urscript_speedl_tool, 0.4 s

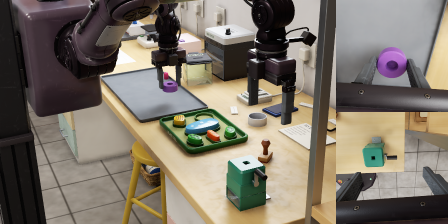R 198 450 1051, 0 100 0, 42 0 -91, 110. L -20 637 1741, 0 100 0, 93 0 37, 53. Base. Camera 713, -2 39 92, 100 4 0

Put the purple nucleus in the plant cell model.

speedl(in_tool([0.000, 0.002, 0.001, 0.00, 0.00, 0.00]), a=5) # right
rq_move(0) # right
speedl(in_tool([-0.204, 0.048, 0.003, 0.00, 0.00, 0.00]), a=5) # left
rq_move(158) # left
set_base([0.000, 0.000, 0.000])
